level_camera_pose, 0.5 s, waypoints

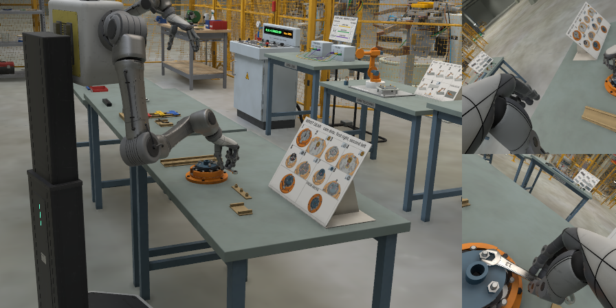R -10 678 2161, -2 100 9, 86 -3 52, 8, tips 16 38 134, 26 62 136, 7 63 135, -11 47 60. L -209 277 2589, 0 100 0, -98 0 22, 104, tips 9 10 133, 25 -112 135, 6 -113 135, -11 -113 131. Base. Camera 743, 0 28 96, 100 -2 0
R498670790498600509586497552008t500500500i500500500m500500500r500500500 L448569897500600500402500522104t500500500i500500500m500500500r500500500 B500500500

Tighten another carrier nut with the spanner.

R506667794495600508565497576000t494520493i498490496m500492496r500499500
